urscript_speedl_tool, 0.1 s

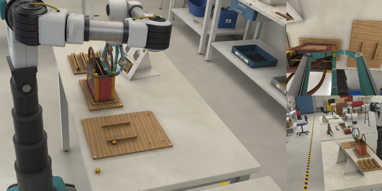R -76 750 1391, 0 100 0, -15 0 -99, 13, tips 0 -12 198, 12 6 199, -11 6 198. Base. Camera 909, 4 53 85, 100 -8 0

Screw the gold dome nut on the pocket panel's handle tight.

speedl(in_tool([0.009, -0.004, 0.000, 0.01, 0.00, 1.88]), a=5)
rq_move(255)
set_thumb([0.000, 0.000, 0.000])
set_index([0.000, 0.000, 0.000])
set_middle([0.000, 0.000, 0.000])
set_base([0.000, 0.000, 0.00])
